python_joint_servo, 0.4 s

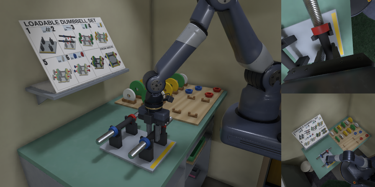R joints -45 46 93 0 42 135, 366 305 76, 1 1 -100, -100 0 -1, 25. Torso joints 550. Base. Camera 28 863 517, 53 -76 -37, -83 -56 -3
arm.servo_j([-0.782, 0.795, 1.618, 0.000, 0.726, 2.354])
arm.gripper.move(0.025)
torso.move(0.550)
base.move(0.000, 0.000, 0.000)

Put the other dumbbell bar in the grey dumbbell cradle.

arm.servo_j([-0.782, 0.798, 1.616, 0.000, 0.724, 2.353])
arm.gripper.move(0.046)
